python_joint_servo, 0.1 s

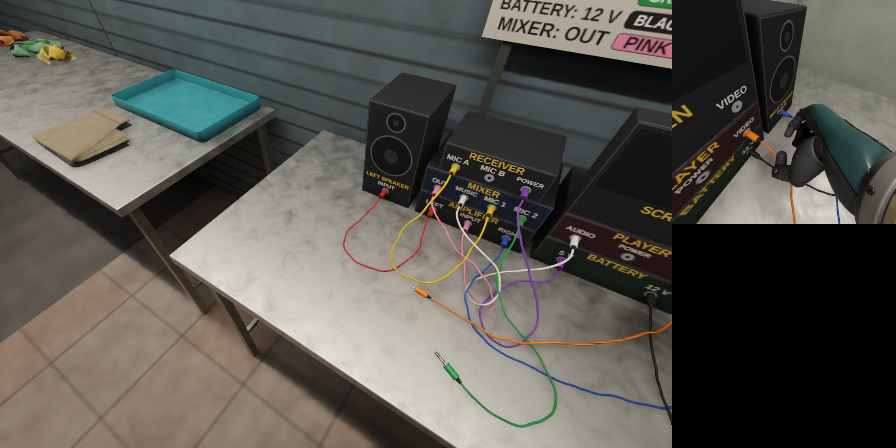R joints 79 105 -102 100 -144 61 -38, 354 -689 153, 49 -19 -85, -36 -93 0, 13, tips 17 27 107, 17 67 108, 7 43 73, -10 41 63, -21 39 58. Torso joints 711. Base. Camera 129 -11 651, 67 -3 -74, -5 -100 0
arm.servo_j([1.379, 1.828, -1.788, 1.741, -2.513, 1.064, -0.664])
arm.gripper.move(0.013)
arm.move_thumb(0.017, 0.027, 0.107)
arm.move_index(0.017, 0.067, 0.108)
arm.move_middle(0.007, 0.043, 0.073)
arm.move_ring(-0.010, 0.041, 0.063)
arm.move_little(-0.021, 0.039, 0.058)
torso.move(0.711)
base.move(0.000, 0.000, 0.000)

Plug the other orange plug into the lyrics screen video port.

arm.servo_j([1.368, 1.884, -1.780, 1.790, -2.529, 1.007, -0.714])
arm.move_thumb(0.017, 0.027, 0.106)
arm.move_middle(0.007, 0.043, 0.074)
arm.move_ring(-0.010, 0.041, 0.065)
arm.move_little(-0.021, 0.039, 0.059)
